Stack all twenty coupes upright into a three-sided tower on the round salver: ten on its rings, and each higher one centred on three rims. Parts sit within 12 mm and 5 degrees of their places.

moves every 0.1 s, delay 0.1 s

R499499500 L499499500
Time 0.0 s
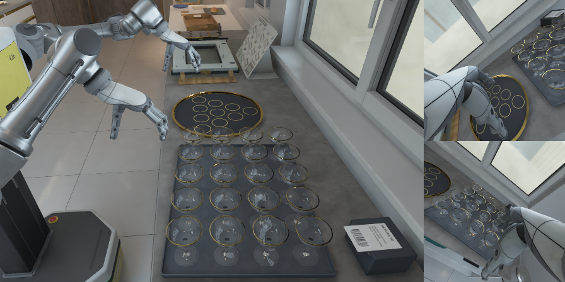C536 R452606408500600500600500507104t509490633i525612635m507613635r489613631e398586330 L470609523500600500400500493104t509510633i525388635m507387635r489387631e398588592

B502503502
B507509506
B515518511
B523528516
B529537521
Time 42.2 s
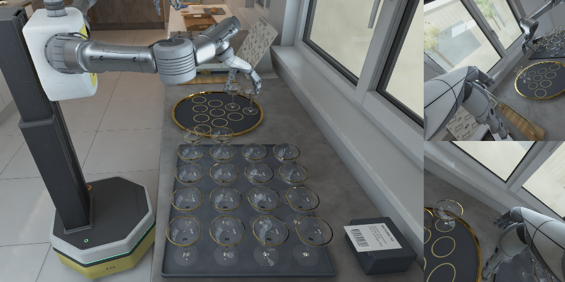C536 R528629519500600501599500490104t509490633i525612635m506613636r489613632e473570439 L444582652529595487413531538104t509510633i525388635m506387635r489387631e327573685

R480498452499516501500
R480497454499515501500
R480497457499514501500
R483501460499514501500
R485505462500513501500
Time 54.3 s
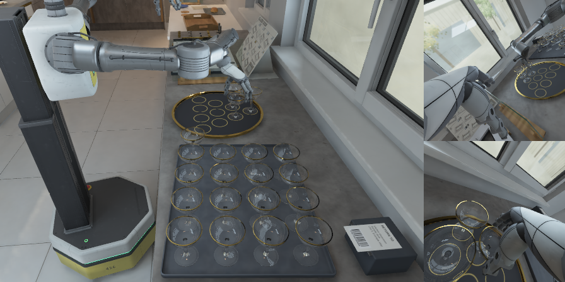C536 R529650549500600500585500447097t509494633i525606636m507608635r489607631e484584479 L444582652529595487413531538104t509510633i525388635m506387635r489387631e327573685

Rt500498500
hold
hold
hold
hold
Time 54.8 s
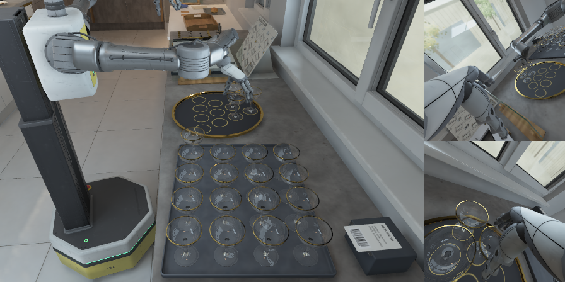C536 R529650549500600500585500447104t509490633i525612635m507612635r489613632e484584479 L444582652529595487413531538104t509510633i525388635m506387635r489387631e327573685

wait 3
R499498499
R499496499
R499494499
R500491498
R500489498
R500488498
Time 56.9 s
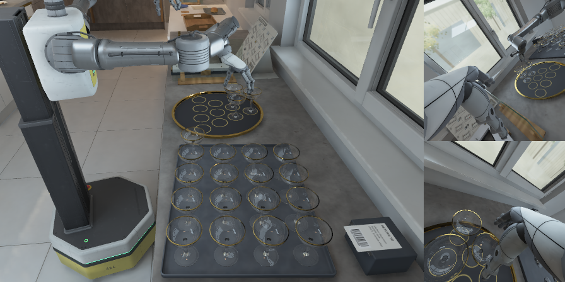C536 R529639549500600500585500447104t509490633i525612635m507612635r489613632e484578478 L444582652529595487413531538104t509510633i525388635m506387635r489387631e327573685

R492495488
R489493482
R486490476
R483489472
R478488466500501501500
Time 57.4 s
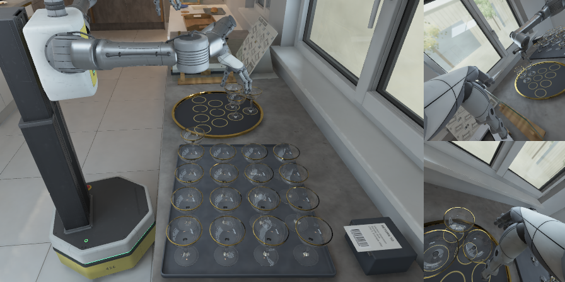C536 R525636542501600500585499447104t509490633i525612635m507612635r489613632e483576471 L444582652529595487413531538104t509510633i525388635m506387635r489387631e327573685

R475487462e492487465
R473488458e489481462
R472489455
R471492454499501501500
R470497454
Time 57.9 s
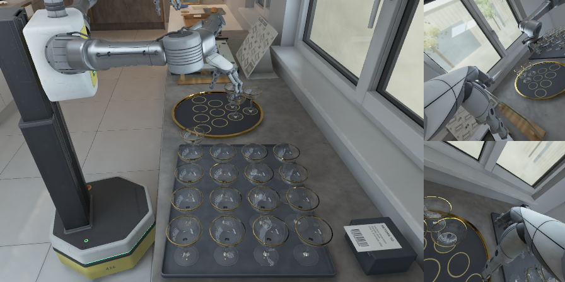C536 R512630523501600501585499447104t509490633i525612635m507612635r489613632e478568451 L444582652529595487413531538104t509510633i525388635m506387635r489387631e327573685

R471498456
R472497457500501501500
R473497457
R475498457
R477500458499501502500
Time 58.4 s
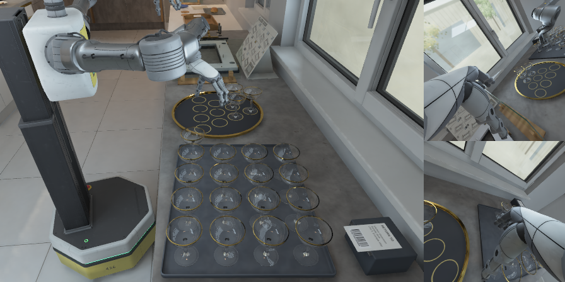C536 R498629500501600501584499445104t509490633i525612635m507612635r489613632e467564429 L444582652529595487413531538104t509510633i525388635m506387635r489387631e327573685

R479502461
R481505465
R482509469500501500500
R485515475
R487520481
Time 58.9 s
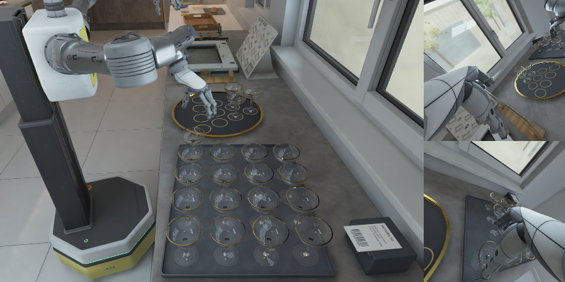C536 R487631481500600500583500445104t509490633i525612635m507612635r489613632e452562412 L444582652529595487413531538104t509510633i525388635m506387635r489387631e327573685

R491522487
R494523492
R497522497
R499520499
R499516500
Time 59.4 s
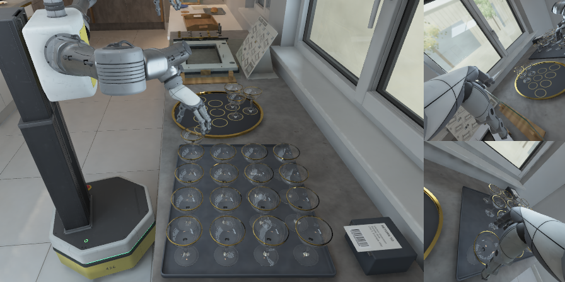C536 R483643475500600500583500444104t509490633i525612635m507612635r489613632e448565408 L444582652529595487413531538104t509510633i525388635m506387635r489387631e327573685

R498514500
R498511500e506504504
R499509500
R499506499
R499504499
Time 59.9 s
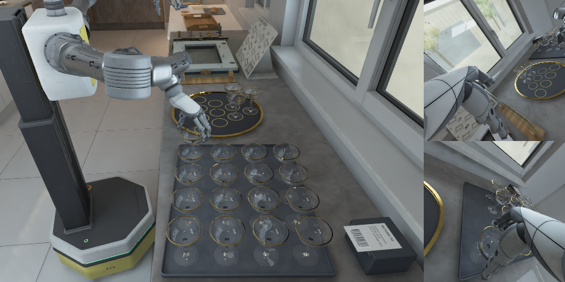C536 R483650476500600500583500444104t509490633i525612635m507612635r489613632e451568410 L444582652529595487413531538104t509510633i525388635m506387635r489387631e327572685

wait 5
R499500500
hold
hold
hold
Rt501504501i500494501m499496500r500496500
Rt501506501i500492501m499494500r500495500
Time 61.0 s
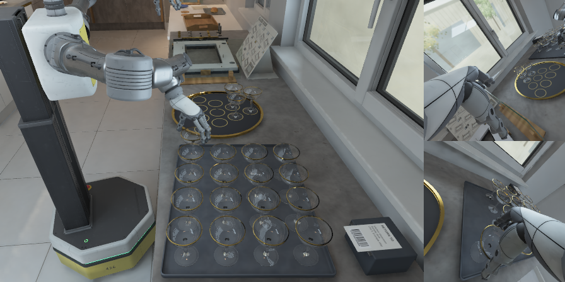C536 R483651476500600500583500444104t509490633i525612635m507612635r489613632e451569410 L444582652529595487413531538104t509510633i525388635m506387635r489387631e327572685

Rt501506500m500494500r500496500
Rt501504500i500496500m500494500r500496500
Rt501504500i500496500m500494500r500496500
Rt501505500i500496500m500495500r500496500
Ri500496500m500495500r500495500
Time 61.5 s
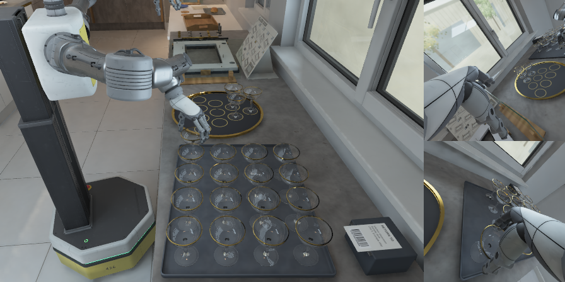C536 R483651476500600500583500444088t510498634i524602636m506603635r489606631e451569410 L444582652529595487413531538104t509510633i525388635m506387635r489387631e327573685

Rt501504500i500496500m500495500r500495500
Rt501505500i500496500m500499500r500495500
Rt500501500i500496500r500495500
Rt500499500i500496500r500495500
Rt500504500i500499500m500498500r500495500
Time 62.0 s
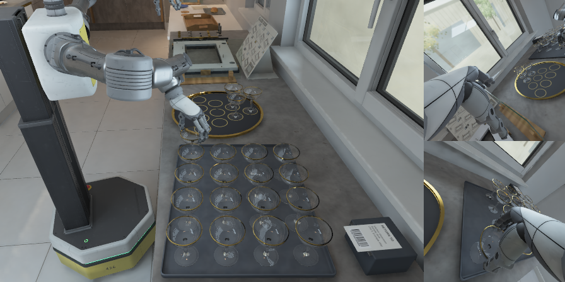C536 R483651476500600500583500444079t511503634i524596636m506600635r489598631e451569410 L444582652529595487413531538104t509510633i525388635m506387635r489387631e327573685

Rt501511500i500499500m500497500
Rt501515500i500496500m500496500r500499500
Rt501513500
R500498500t500512500i500495500
R500495500t500511500
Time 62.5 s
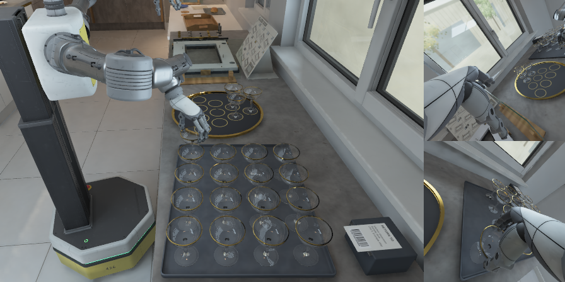C536 R483651476500600500583500444076t511505633i525595635m506599635r489597631e451569410 L444582652529595487413531538104t509510633i525388635m506387635r489387631e327573685

R500491500t500511500
R499487500t500511500
R499482501t500511500
R500477503500501500500t500511500
R501475509500503500500t500511500
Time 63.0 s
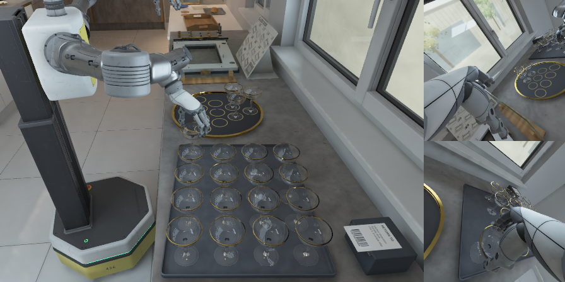C536 R483645476500600500583500444076t511505633i525595635m506599635r489597631e450566410 L444582652529595487413531538104t509510633i525388635m506387635r489387631e327573685

R503476517500506501500t500511500
R504481527500508500500t500511500
R504486536500511500500t500511500e537504541
R504492543500513500500t500511500e542499553
R505496547500514500500t500511500e541490562
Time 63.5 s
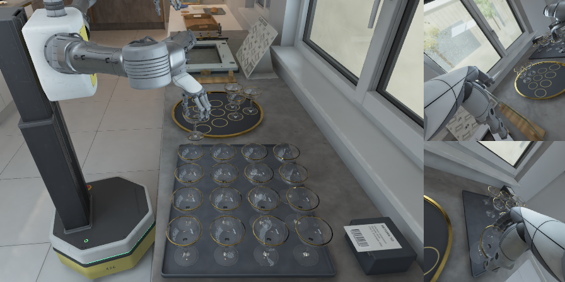C536 R485636489500600500574500433076t511505633i525595635m506599635r489597631e460566420 L444583652529595488413531538104t509510633i525388635m506387635r489387631e327573685

R506498550499514500500t500511500e536483568
R507499550499515500500t500511500e528481569
R508499549500515500500t500511500e520479567
R507498548501515500500t500511500e513476565
R506499545501514500500t500511500e507476564
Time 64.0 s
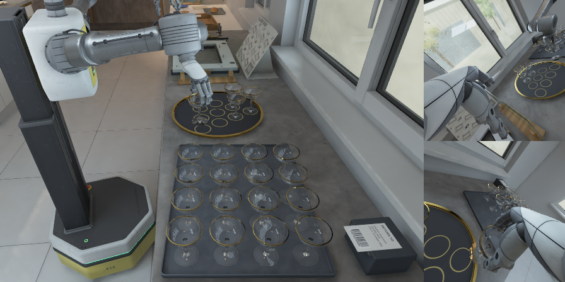C536 R489635515500600500553500415076t511505633i525595635m506599635r489597631e477558454 L444582652529595488413531538104t509510633i525388635m506387635r489387631e327573685

R507500544500514500500t500511500e503480561
R507500543500513500500t500511500e502491555
R506500541501512500500t500511501e500497550
R506501537501511500500t500511501e498500545
R506501534501510499500t500511500i499495500
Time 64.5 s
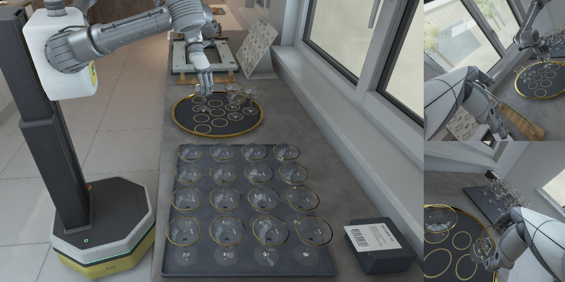C536 R493636539499600499531500405076t511505634i525595635m506599635r489597631e479550485 L444582652529595487413531538104t509510633i525388635m506387635r489387631e327573685

R507502531501510499500t500511500
R508505528501509500500t500511500
R510507523501508500500t499511500
R514509517501507500500t499511500
R515509512501506499500t499511500
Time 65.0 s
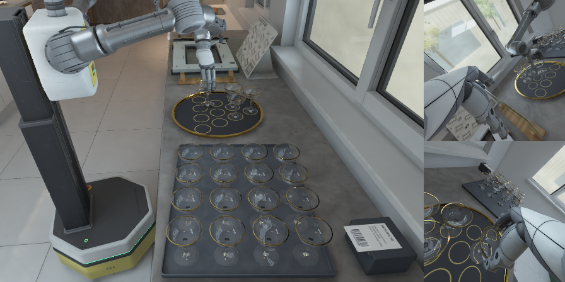C536 R498638554499600499514500401076t511505634i524595635m506599635r489597631e478555502 L444582652529595487413531538104t509510633i525388635m506387635r489387631e327573685

R514509507500505499500t499511500
R512508504500504499500t499511500
R511508502501503500500t499511500
R509507501501502500500t499511500
R507506500500502499500t499511500
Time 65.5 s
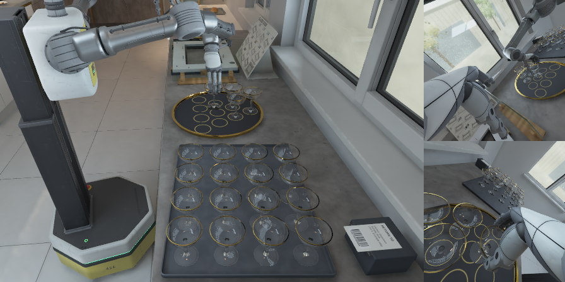C536 R505644558499600500506500400076t511505634i524595635m506599635r489597631e478562509 L444582652529595487413531538104t509510633i525388635m506387635r489387631e327573685

R504504500500502499500t499511500
R502503500t499511500
Rt499511500
Rt499511500
Rt499511500
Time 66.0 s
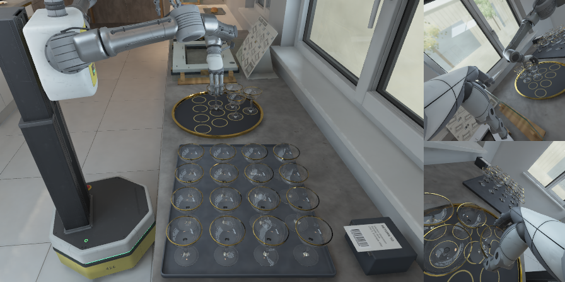C536 R507646558500600500504500400076t511505634i524595635m506599635r489597631e478564510 L444582652529595487413531538104t509510633i525388635m506387635r489387631e327573685

Rt499511500
Rt499511500
Rt499511500
Rt499511500
R500499498t499511500
Rt499511500
R499499498t499511500
Rt498511500
Rt498511500
Rt498511500
R500500498t498511500
R501501498t498511500r501498500
R501503498501501500500t498511500
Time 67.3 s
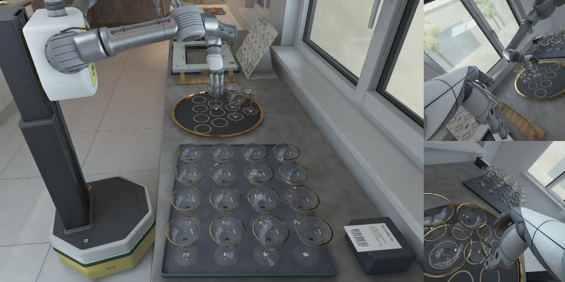C536 R507646558500600500504500400076t511505634i524595635m506599635r489597631e478564510 L444582652529595487413531538104t509510633i525388635m506387635r489387631e327573685

R502504498t498511500
R502504498t498511500m501496500
R501504499t498511500
R500503499t498511500
R499503499t498511500r500498500
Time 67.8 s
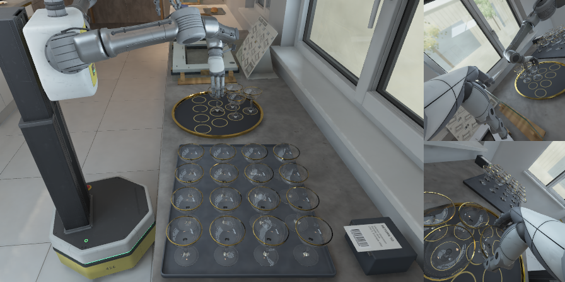C536 R509648558499600500503500400076t511505634i525595635m507599635r489597631e479566510 L444582652529595487413531538104t509510633i525388635m506387635r489387631e327573685

Rt498511500
R499501498t498511500
R499500498t498511500
R498501498t498511500
R498501499t498511500
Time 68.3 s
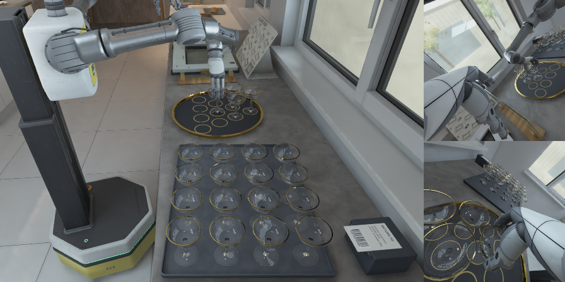C536 R509650558500600500503500400076t511505634i525595635m507599635r489597631e479567510 L444582652529595487413531538104t509510633i525388635m506387635r489387631e327573685

R499501499t498511500
R499501499t498511500
R499501498t498511500
R499501499t498511500
R499499499t498511500
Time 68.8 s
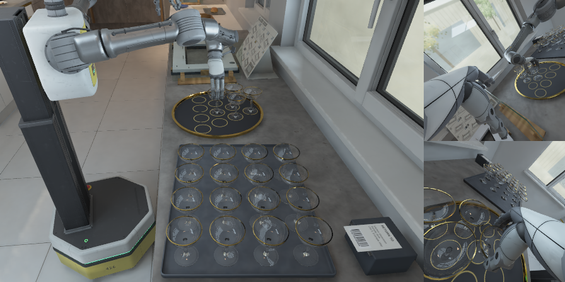C536 R508651558500600500503500400076t511505634i525595635m507599635r489597631e479568510 L444582652529595487413531538104t509510633i525388635m506387635r489387631e327573685

Rt498511500
Rt498511500
Rt498511500m500496500
Rt498511500
Rt498511500
Rt499508500i500496500m500497500
Rt500503500i500499500m500499500r500499500
Rt500499500i500501500m500501500r500501500
hold
Ri500501500m500501500r500501500
Rt500499500i500501500m500501500r500502500
Rt500497500i500503500m500503500r500503500
Rt499493500i500508500m500506500r500507500
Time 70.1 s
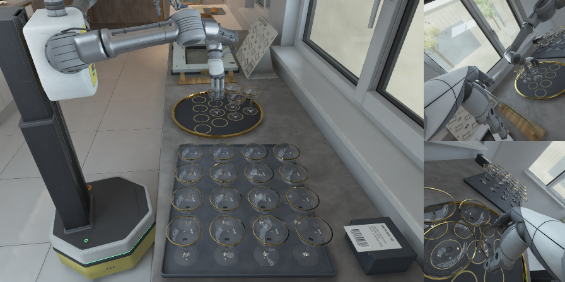C536 R508651558500600500503500400081t511502634i525597635m507601635r489599631e479568511 L444582652529595487413531538104t509510633i525388635m506387635r489387631e327573685

Rt499492500i500511500m500509500r500509500
Rt499491500i500511500m500509500r500510500
Rt499494499i500504500r499507500
Ri500503500
Rt500499500
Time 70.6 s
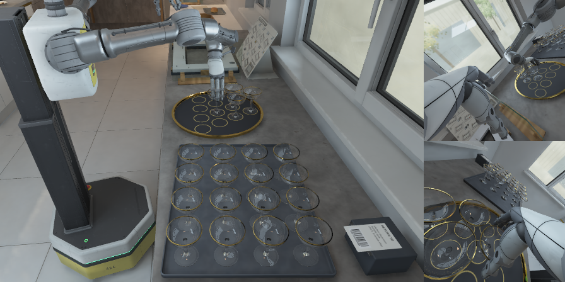C536 R508651558500600500503500400104t509491633i525610635m507613635r489612631e479568511 L444582652529595487413531538104t509510633i525388635m506387635r489387631e327573685

Rr500501500
hold
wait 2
R500498498
R500496499
R499493499
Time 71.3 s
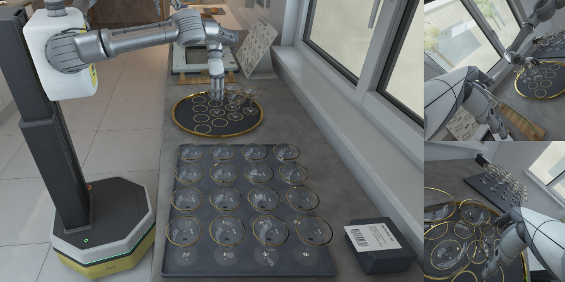C536 R508651558500600500503500400104t509490633i525612635m507613635r488613631e479568511 L444582652529595487413531538104t509510633i525388635m506387635r489387631e327573685

R499492498
R499489498
R499487499
R500485499
R500484499
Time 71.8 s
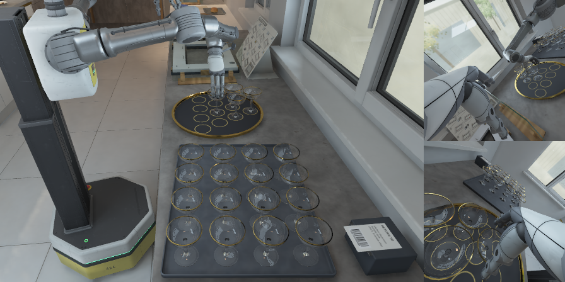C536 R508646558500600500503501400104t509490633i525612635m507613635r488613631e478565510 L444582652529595487413531538104t509510633i525388635m506387635r489387631e327573685

R500484499499500500500
R499486499e497490505
R499491499
R499495498e497493505
hold
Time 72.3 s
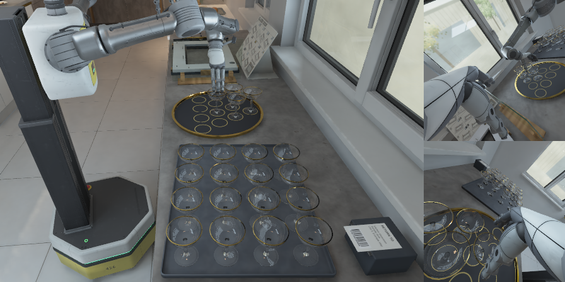C536 R509639558500600500503500400104t509490633i525612635m507613635r488613631e478560510 L444582652529595487413531538104t509510633i525388635m506387635r489387631e327572685

hold
hold
hold
R500499496500499499500
R501498492500498499500
R505496487501497500500
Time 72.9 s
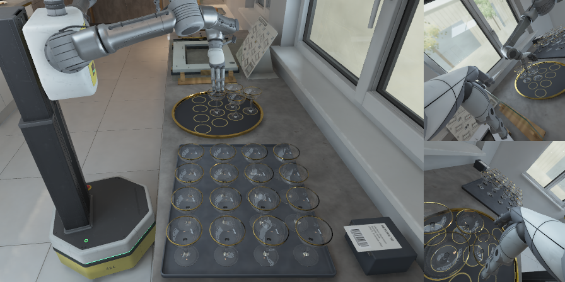C536 R509639557500600499504499400104t509490633i525612635m507613635r488613631e477558510 L444582652529595487413531538104t509510633i525388635m506387635r489387631e327572685

R508494482501496500500
R512492475500494500500
R515490468500493500500
R518488461500492500500
R519487457500490500500
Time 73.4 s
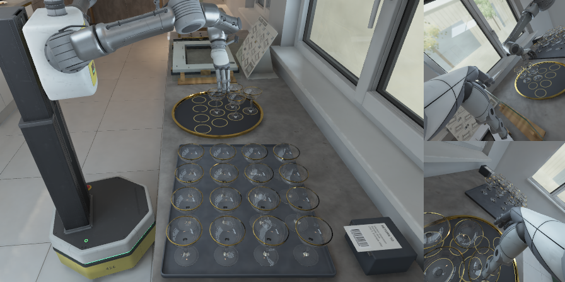C536 R514636547500600500513500401104t509490633i525612635m507613635r488613631e479554500 L444582652529595487413531538104t509510633i525388635m506387635r489387631e327573685

R520489454500489500500
R519491453500489500500
R520492452500489500500
R521493452500489500500
R523495453499489500500
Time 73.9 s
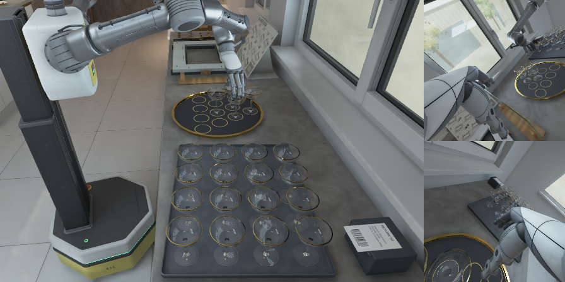C536 R524631524500600501531501405104t509490633i525612635m507613635r488613631e478547478 L444582652529595487413531538104t509510633i525388635m506387635r489387631e327573685

R524497454499490499500
R523498454500490499500
R522498452500489499500
R522498451500489499500
R521498452500489500500
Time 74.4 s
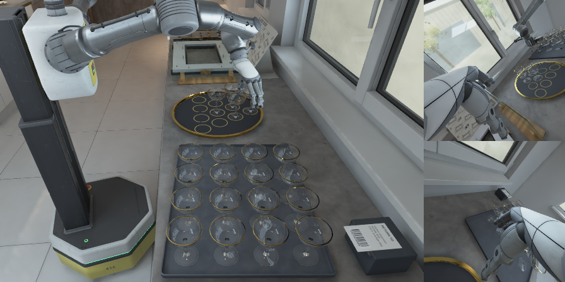C536 R537630500500600500550500413104t509490633i525612635m507613635r488613631e475545459 L444582652529595487413531538104t509510633i525388635m506387635r489387631e327573685

R521498452500489500500
R522499453500489499500
R524499453500489499500
R524499453501490499500
R523499455501491499500
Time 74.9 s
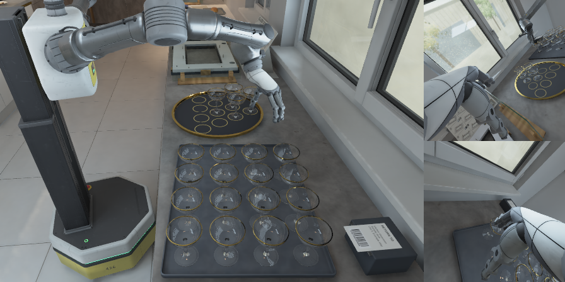C536 R549630476499600500566500425104t509490633i525612635m507613635r488613631e469547441 L444582652529595487413531538104t509510633i525388635m506387635r489387631e327573685

R520501459500491499500
R517504464500491499500
R515507469500492499500
R513513474501494499500
R510519481501495499500
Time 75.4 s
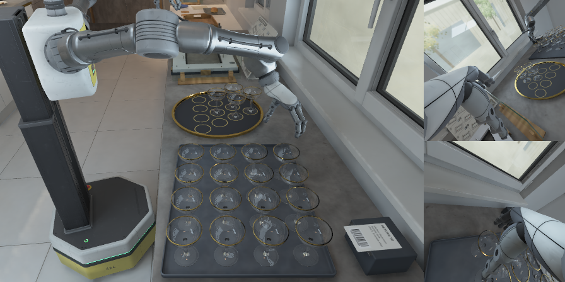C536 R559631455499600500578501437104t509490633i525612635m507613635r488613631e466553432 L444582652529595487413531538104t509510633i525388635m506387635r489387631e327573685

R507523487500497499500
R505524493500498499500
R502522498
R499521500e505509507
R498518500
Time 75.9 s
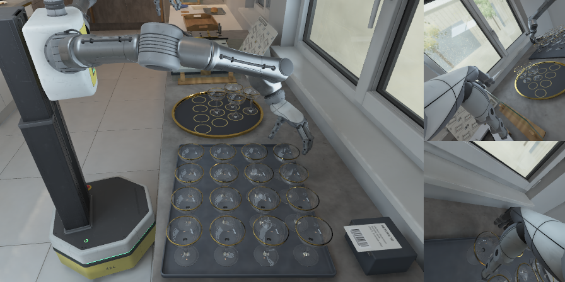C536 R563643449499600500581501442104t509490633i525612635m507613635r488613631e467560431 L444582652529595487413531538104t509510633i525388635m506387635r489387631e327573685

R498515500
R499511500
R499509499
R499505500
R498503500
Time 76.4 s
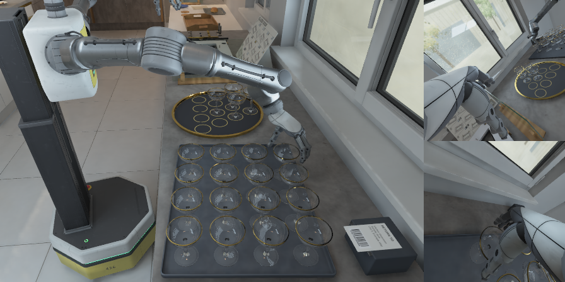C536 R563651449500600500581500442104t509490633i525612635m507613635r488613631e469563433 L444582652529595488413531538104t509510633i525388635m506387635r489387631e327573685

hold
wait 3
R499499500
R499499501
hold
hold
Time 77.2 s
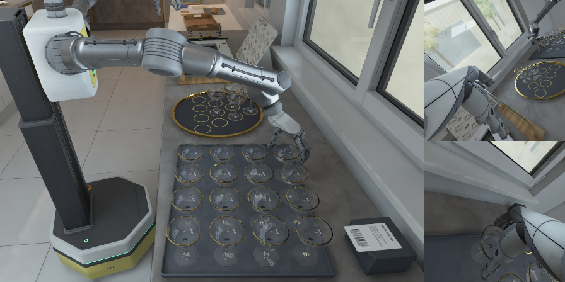C536 R563652449500600500581500442104t509490633i525612635m507613635r488613631e469563433 L444582652529595487413531538104t509510633i525388635m506387635r489387631e327573685

hold
Rt501504501i500494501m500496500r500496500
Rt501506501i500493501m500495500r500495500
Rt501506500i500494500m500495500r500496500
Rt501504500i500496500m500495500r500495500
Rt501503500i500496500m500495500r500495500
Rt501504500i500495500m500495500r500495500
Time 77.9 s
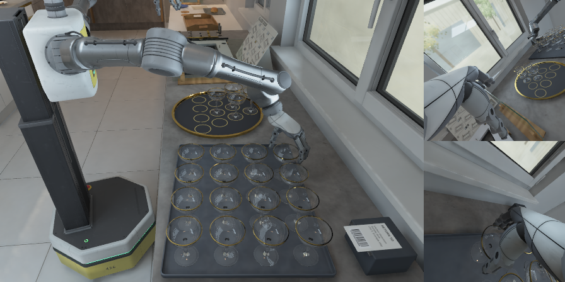C536 R563652449500600500581500442091t510498634i525603636m507606635r489606631e469563433 L444582652529595487413531538104t509510633i525388635m506387635r489387631e327573685

Rt501504500m500495500r500495500
Rt501504500i500496500m500495500r500495500
Rt501504500i500495500m500495500r500495500
Rt501504500m500495500r500495500
Rt500499500i500496500m499500500r500495500
Rt500499500i500495500m500501500r500495500
Rr500501500
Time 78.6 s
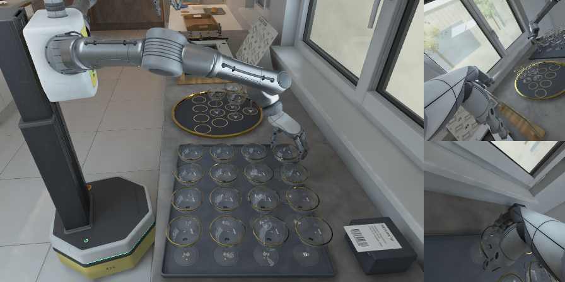C536 R563652449500600500581500442078t511502634i525594636m506599635r489596631e469563433 L444582652529595487413531538104t509510633i525388635m506387635r489387631e327573685

Rt500502500i500501500m500499500r500501500
Rt500508501i500499500m500498500r500499500
Rt501512501i499496500m500496500r500499500
Rt500513500i499493500r500498500
R499497500t500511500m500496500
R499495500t500510500i500492500
